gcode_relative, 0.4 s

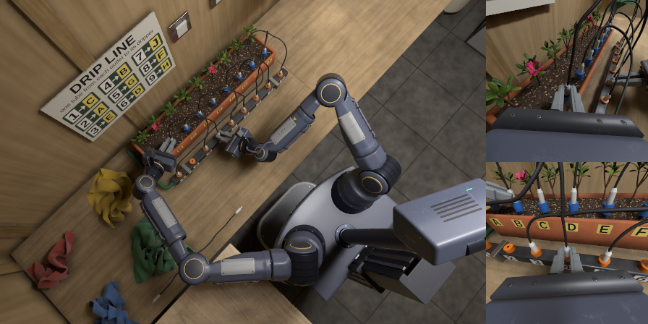R 588 50 61, 85 21 -48, 24 -97 0, 11. L 687 210 126, 39 -78 -49, -89 -45 0, 11. Base. Camera 266 260 1307, 14 -15 -98, -72 -69 0

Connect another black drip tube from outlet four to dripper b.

T1 G91 G1 X1.2 Y-0.6 Z3.6 A0.0 B0.0 C0.0 S0.0
T2 G91 G1 X-0.1 Y0.6 Z3.8 A0.0 B0.0 C0.0 S0.0
